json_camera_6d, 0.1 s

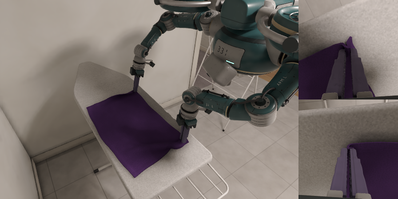R -80 -59 1161, -17 82 55, 38 57 -73, 4. L 146 167 872, -4 79 61, 29 59 -75, 9. Camera 1585, 0 -79 -61
{"right": {"position": [-0.080, -0.059, 1.161], "rotation": [0.910, -0.086, 0.406, 0.380, 0.567, -0.730], "gripper": 0.004}, "left": {"position": [0.146, 0.167, 0.872], "rotation": [0.955, -0.145, 0.259, 0.293, 0.591, -0.751], "gripper": 0.009}}

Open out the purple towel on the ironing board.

{"right": {"position": [-0.061, -0.059, 1.178], "rotation": [0.913, -0.119, 0.391, 0.387, 0.564, -0.730], "gripper": 0.000}, "left": {"position": [0.165, 0.169, 0.887], "rotation": [0.954, -0.179, 0.241, 0.300, 0.588, -0.751], "gripper": 0.008}}
